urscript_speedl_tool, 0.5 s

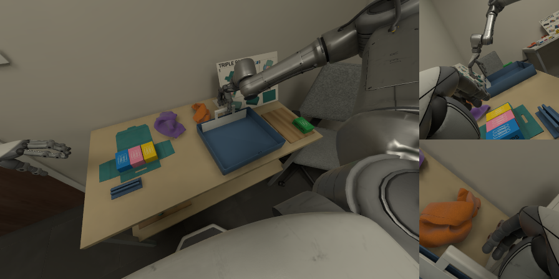R 81 465 603, 4 99 -9, -45 10 89, 53, tips 13 16 134, 25 85 135, 7 86 135, -12 86 131. L -549 437 240, 51 86 7, -77 49 -40, 104, tips 9 10 133, 25 -112 135, 6 -112 136, -11 -113 131. Base. Camera 589, 0 78 63, 100 0 0

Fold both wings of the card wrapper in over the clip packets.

speedl(in_tool([0.004, -0.064, -0.109, 0.00, 0.00, 0.00]), a=5) # right
rq_move(124) # right
set_thumb([0.000, 0.000, 0.000]) # right
set_index([0.000, 0.000, 0.000]) # right
set_middle([0.000, 0.000, 0.000]) # right
set_ring([0.000, 0.000, 0.000]) # right
speedl(in_tool([0.000, 0.000, 0.000, 0.00, 0.00, 0.00]), a=5) # left
rq_move(0) # left
set_thumb([0.000, 0.000, 0.000]) # left
set_index([0.000, 0.000, 0.000]) # left
set_middle([0.000, 0.000, 0.000]) # left
set_ring([0.000, 0.000, 0.000]) # left
set_base([0.000, 0.000, 0.000])
